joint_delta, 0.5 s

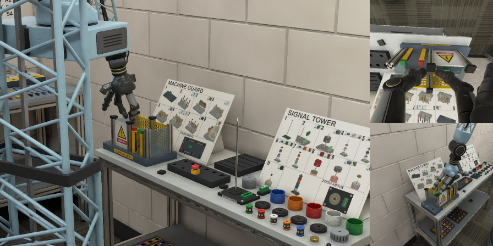R joints -30 68 -8 94 -11 9 -30, 723 258 185, 21 -6 -98, 36 93 1, 20, tips 0 -23 176, 30 124 157, 0 20 178, -30 124 157. Torso joints 850. Camera -1179 -1018 802, 85 45 -28, 47 -88 0

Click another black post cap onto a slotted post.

R607458580560371483328480t500508498i500497502m500488496r500497502
